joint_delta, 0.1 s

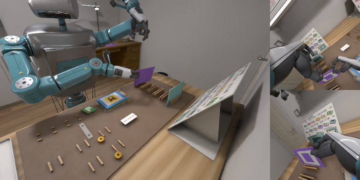R joints 82 10 -78 100 17 -43 134, 542 197 955, -1 95 -31, 100 0 -3, 0, tips 15 43 124, 19 56 125, 5 54 125. L joints 133 44 -78 100 85 -96 57, 546 198 1132, 1 -3 -100, -100 -1 -1, 35, tips 16 -12 111, 16 -81 112, 6 -44 74. Torso joints 175. Base. Camera 987 -276 1230, -59 62 -52, 71 70 4

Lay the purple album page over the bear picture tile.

R532566504549620489508500t503523489i501484493m500491495 L499501500501499501500499t500499500i500500500m500500500 B500500500
